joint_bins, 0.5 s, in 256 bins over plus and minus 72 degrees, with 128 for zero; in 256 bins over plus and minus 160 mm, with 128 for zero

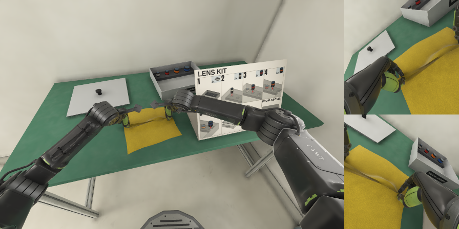R joints 70 21 -83 87 -136 63 -118, 563 6 17, -3 11 -99, 98 22 0, 0, tips 14 37 123, 17 52 124, 6 45 63, -10 43 56, -22 42 51. L joints 37 37 -41 110 25 -87 58, 515 196 15, 0 -9 -100, -97 -22 2, 0, tips 16 -44 120, 16 -59 123, 6 -44 68, -10 -40 61, -21 -40 55. Torso joints 381. Base. Camera 102 -1 530, 68 -2 -73, -3 -100 0

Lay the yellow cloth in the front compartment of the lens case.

130 129 129 130 130 131 128 0 127 122 132 127 133 132 128 128 128 128 128 128 128 128 128 130 128 129 130 130 124 128 0 127 130 131 128 125 131 128 128 125 128 127 125 127 128 126 128 128 128 128
